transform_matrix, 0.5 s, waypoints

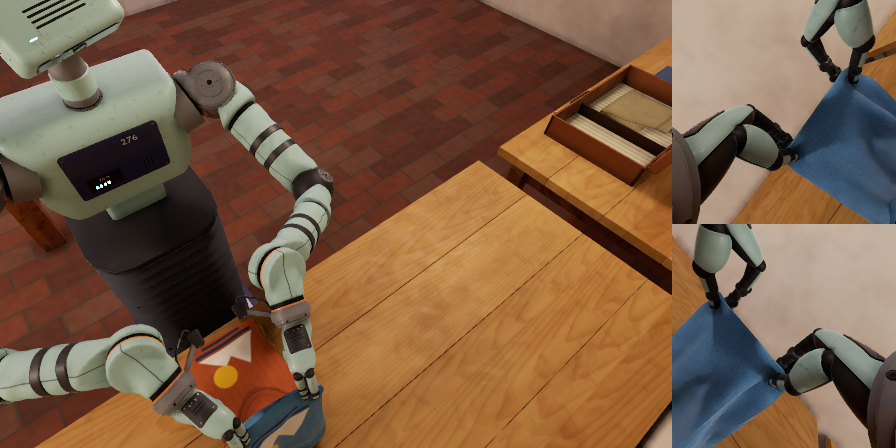R 673 -66 996, 39 12 -91, 87 27 41, 1, tips 12 27 105, 18 41 105, 2 42 107. L 671 54 995, 39 -11 -91, -88 25 -41, 2, tips 12 -29 104, 18 -43 106, 4 -44 107. Base. Camera 879 -46 1713, -49 38 -78, 61 79 0
right matrix: -0.295 0.872 0.390 0.673 0.955 0.270 0.120 -0.066 0.000 0.408 -0.913 0.996; gripper: 0.001; thumb: 0.012 0.027 0.105; index: 0.018 0.041 0.105; middle: 0.002 0.042 0.107
left matrix: -0.273 -0.878 0.393 0.671 -0.962 0.251 -0.107 0.054 -0.005 -0.407 -0.913 0.995; gripper: 0.002; thumb: 0.012 -0.029 0.104; index: 0.018 -0.043 0.106; middle: 0.004 -0.044 0.107
base: 0.000 0.000 0.000

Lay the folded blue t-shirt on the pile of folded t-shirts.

right matrix: -0.267 0.825 0.498 0.498 0.964 0.229 0.137 -0.073 -0.001 0.516 -0.857 0.925; gripper: 0.000; thumb: 0.017 0.062 0.088; index: 0.014 0.018 0.092; middle: 0.004 0.027 0.098
left matrix: -0.243 -0.827 0.507 0.497 -0.970 0.210 -0.123 0.049 -0.005 -0.521 -0.853 0.926; gripper: 0.000; thumb: 0.017 -0.062 0.088; index: 0.015 -0.019 0.093; middle: 0.004 -0.030 0.099
